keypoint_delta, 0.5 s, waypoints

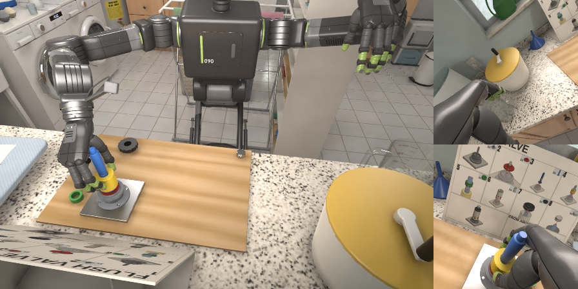R -253 455 375, 32 95 -6, -21 0 -98, 41, tips 15 18 124, 24 73 125, 6 75 126, -10 43 56, -22 41 51. L 326 248 573, 0 100 0, 3 0 100, 96, tips 15 12 123, 21 -106 124, 4 -106 125, -13 -107 122, -28 -104 102. Camera 555, 1 68 73, 100 -1 0

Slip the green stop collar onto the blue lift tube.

R500498500503500516496500483t500492500i500510500m500509500r500497510l501498505 L500500500500500500500500500
